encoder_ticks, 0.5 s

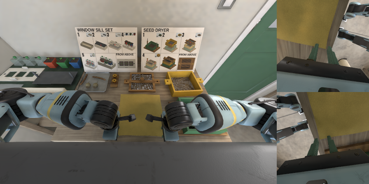R joints 83 38 -88 135 61 -95 7, 292 -125 37, 0 0 -100, 100 -2 0, 30. L joints 90 34 -95 133 64 -90 9, 296 107 37, 0 0 -100, -100 2 0, 30. Torso joints 440. Base. Head 0 54. Camera 169 0 542, 59 0 -81, 0 -100 0
2990,2481,1042,3587,2744,971,2125,30,3067,2438,968,3563,2771,1021,2145,30,440,0,0,2048,2049,2662

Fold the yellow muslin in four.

2967,2473,1025,3560,2710,988,2122,30,3044,2444,947,3552,2733,1039,2132,30,439,0,0,2048,2048,2662
